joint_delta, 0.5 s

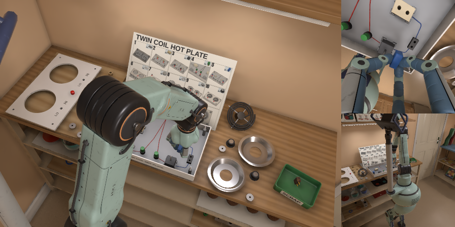R joints 18 7 124 7 42 70, 348 -109 110, 1 3 -100, -5 -100 -3, 8, tips 0 -18 146, 6 5 142, -7 6 143. Torso joints 275. Base. Camera -177 -218 1030, 57 17 -80, 35 -94 5

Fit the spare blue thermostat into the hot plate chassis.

R553559474505471440492t500522487i503488498m503485494 B500500500
